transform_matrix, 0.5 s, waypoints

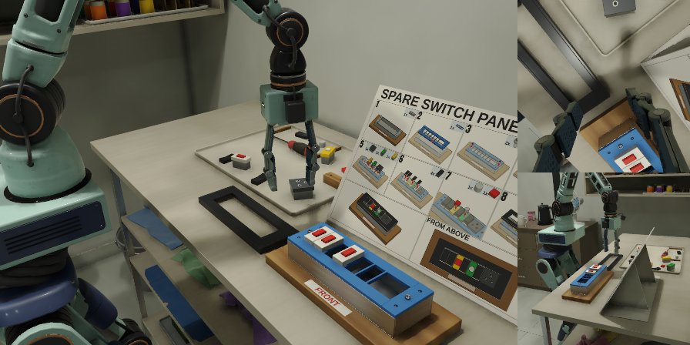R 433 -198 127, 0 -1 -100, 93 -37 0, 64. Base. Camera -73 -866 545, 49 76 -44, 82 -56 -6
matrix: 0.374 0.927 0.001 0.433 0.927 -0.374 -0.006 -0.198 -0.005 0.003 -1.000 0.127; gripper: 0.064
base: 0.000 0.000 0.000

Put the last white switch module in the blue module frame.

matrix: 0.753 0.658 0.003 0.478 0.658 -0.753 0.005 -0.012 0.006 -0.002 -1.000 0.126
